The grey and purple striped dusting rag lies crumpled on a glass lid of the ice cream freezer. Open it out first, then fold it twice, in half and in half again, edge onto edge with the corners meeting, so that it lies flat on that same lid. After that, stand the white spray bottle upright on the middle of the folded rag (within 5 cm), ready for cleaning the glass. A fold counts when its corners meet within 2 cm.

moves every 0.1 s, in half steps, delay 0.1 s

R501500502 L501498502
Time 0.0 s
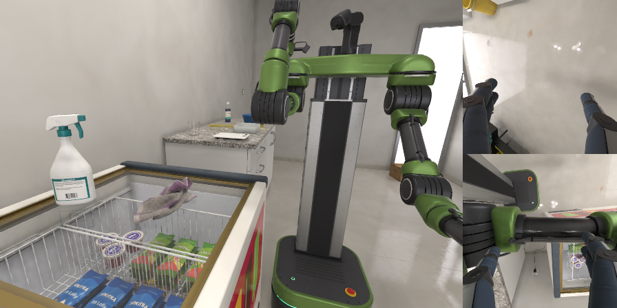C515 R550485467500600500472500404126t500426646i512574647m488574647e531506415 L628632316486588454525548584126t500575645i512426647m488426647e655569409

R501494502 L501492502
R501500502 L501498502
hold
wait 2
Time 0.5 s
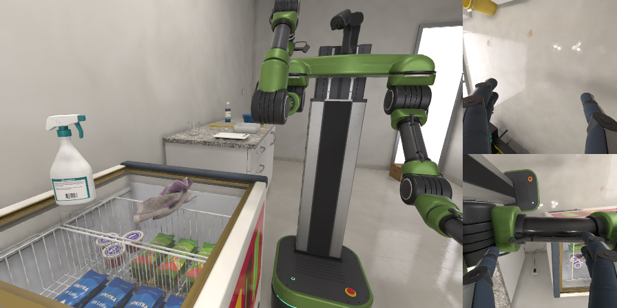C515 R550485466500600500472500404126t500425646i512574647m488574647e531506415 L628632316487588454525548584126t500575645i512426647m488426647e655569409

hold
R498498501501500502500t500501500i500499500m500499500 L499494503498500501500t500499500i500501500m500501500
R476492496512494507500t500509500i500491500m500491500 L486480513493498510500t500491500i500509500m500509500
R452486487524488513500t500512500i500488500m500488500 L473462523490498516500t500488500i500512500m500512500
R433482479531480519500t500511500i500489500m500489500 L464450532489498523500t500489500i500511500m500511500
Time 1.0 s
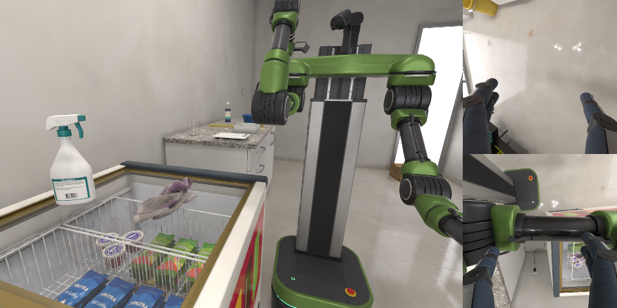C515 R548484466498600504474503403122t500430646i512568647m488568647e531508415 L626631316484586452523550583122t500570646i512431647m488431647e656572413

R424482469534478521500t500511499i500490499m500490499 L461444534491498524500t500489500i500511500m500511500
R422482461534474521500t500511500i500489500m500489500 L461444534493498523500t500489500i500511500m500511500
R422484452533472520500t500511500i500489500m500489500 L459444535496498524500t500489500i500511500m500511500
R423488443531470519500t500512500i500488500m500488500 L459444535496498524500t500489500i500511500m500511500
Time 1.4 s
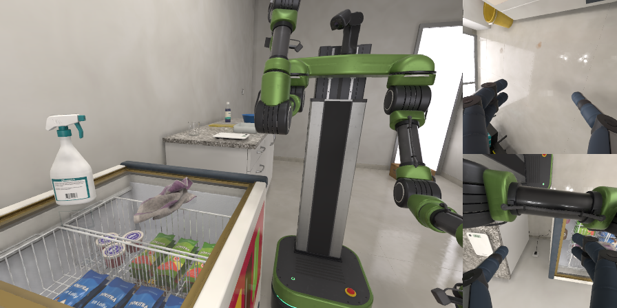C515 R534481461485596524486521403094t500444646i512555647m488555647e535516415 L619621322474581448515557581095t500556646i512445647m488445647e657578420

R424492436531470519500t500511500i500489500m500489500 L459444535498500523500t500489500i500511500m500511500
R424496432530468517500t500511500i500489500m500489500 L461442534496500524500t500489500i500511500m500511500
R426500427532468516500t500512500i500488500m500488500 L461444534497500526500t500489500i500511500m500511500
R425504420531466514500t500512500i500488500m500488500 L461444534497500526500t500489500i500512500m500512500
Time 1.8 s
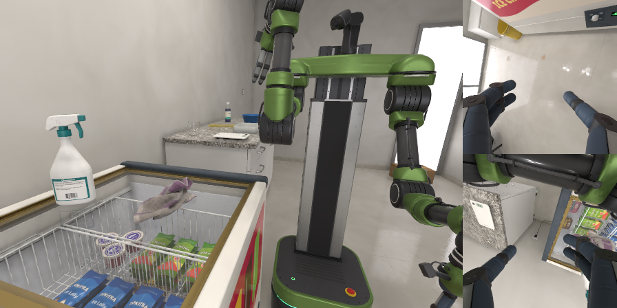C515 R520480450471588537500539408068t500457646i512542647m488542647e538524416 L612611328463575446506560580069t500544646i512457647m488457647e658581424

R427508415531466514500t500512500i500488500m500488500 L461444534497502526500t500488500i500512500m500512500
R426512413530466512500t500505499i500496499m500496499 L461444534497502526500t500496499i500503499m500503499
R428514412532466512500t500516496i500488497m500488497 L461444534499502527500t500485497i500511498m500511498
R427518410531466510500t500504499i500497499m500497499 L459444535501502526500t500497499i500502499m500502499
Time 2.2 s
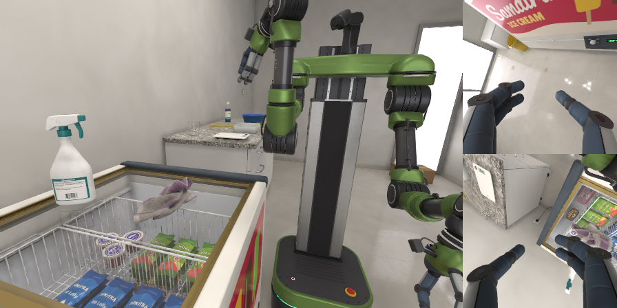C515 R507481436457577546514557419045t500469645i512531646m488531646e541532417 L605602334452568445497562579048t500533646i512468647m488468647e659583428

R426522409532466512500t500514496i500489498m500488498 L460444532501504526500t500485496i500512498m500512498
R425524409531466510500t500495502i500502502m500502502 L460444532503504525500t500503501i500500501m500500501
R425526409534466511500 L460444532503504525500
R424526412534466511500 L458444533506504522500
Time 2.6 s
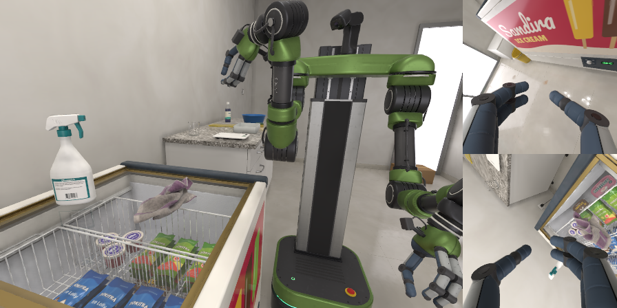C515 R495484422445567550524570433027t500479643i512523645m488523645e541536419 L598593339442561446489560579030t500523643i512476645m488476645e659583429

R422530413532466512500i500502500 L458444533508504521500t500503501
R420528414531466510500m500501500 L460444532510504522500
R417530413532466512500 L461442534510504522500
R418528415532466512500 L461442534512504521500
